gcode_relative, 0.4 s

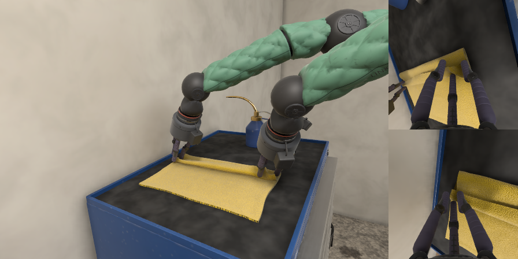R 723 -593 32, 22 -42 -88, -97 -1 -24, 19. L 509 -408 32, -12 -56 -82, -77 58 -29, 36. Camera 793 110 289, -18 -95 -24, -98 20 -6

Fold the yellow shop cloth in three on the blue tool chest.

T1 G91 G1 X1.3 Y-1.4 Z0.7 A0.0 B0.0 C0.0 S36.1
T2 G91 G1 X-2.3 Y2.6 Z0.1 A0.0 B0.0 C0.0 S35.6
